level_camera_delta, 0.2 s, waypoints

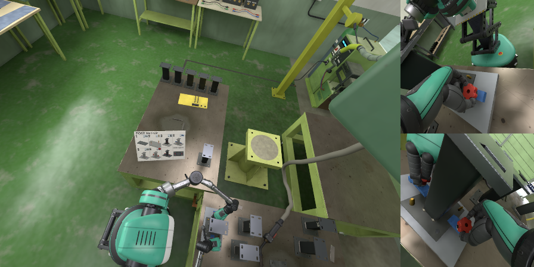R 290 1407 -24, 1 100 0, 99 -1 11, 21, tips 14 21 124, 15 69 125, 6 45 63, -10 42 56, -22 42 51. L 319 1406 148, 0 100 0, 84 0 55, 22, tips 15 -21 124, 15 -70 125, 7 -45 63, -10 -43 57, -22 -42 52. Base. Camera 1475, 12 84 53, 99 -14 0

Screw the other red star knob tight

R500501500501467501512t500490500i500510500m500499505r500500503l500500500 L501501499500467499511t500509500i500491500m500501505r500500503l500500502 B500500500
